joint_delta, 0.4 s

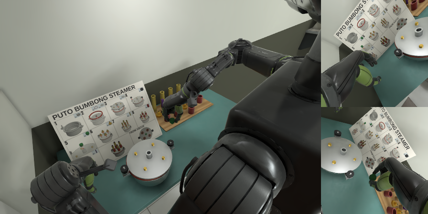R joints 86 30 -93 129 49 -75 72, 380 0 994, 0 0 -100, 84 54 0, 9, tips 15 31 124, 15 65 125, 7 45 62, -10 43 56, -22 42 50. L joints 8 25 33 126 49 -111 -22, 369 369 972, 0 0 -100, -93 36 0, 41, tips 15 -19 124, 23 -75 125, 6 -75 125, -10 -40 66, -22 -39 60. Torso joints 462. Base. Camera 11 356 1470, 61 -49 -62, -66 -75 -6

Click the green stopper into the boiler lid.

R495317505425488438574491t501507498i501492498m500499501r500499500l501499501 L498498500500499502498501t500500500i500501500m500500500r500500500l500500500 T502 B500500500
